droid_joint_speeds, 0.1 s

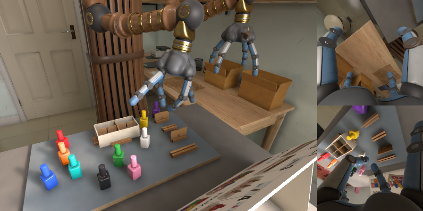R joints -8 13 -9 88 -14 -103 10, 623 -175 153, 2 -27 -96, 100 6 1, 13, tips 0 -17 179, 140 0 163, 0 16 179, -146 0 157. L joints -23 10 24 102 -4 -111 88, 599 222 217, 0 -1 -100, 0 -100 1, 195, tips 0 110 179, 110 0 179, 0 -110 179, -110 0 179. Torso joints 686. Camera 1020 -528 445, -68 54 -49, 61 79 2

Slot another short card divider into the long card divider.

[-0.20, 0.38, 0.07, -0.50, 0.11, -0.07, 0.75, 0.93, 0.000, 0.000, 0.000, 0.011, 0.000, -0.009, 0.000, 0.000, 0.000, 0.000, 0.000, 0.000, 0.00, 0.00, 0.00, 0.00, 0.00, 0.00, 0.00, 0.00, 0.000, 0.000, 0.000, 0.000, 0.000, 0.000, 0.000, 0.000, 0.000, 0.000, 0.000, 0.000, 0.000]
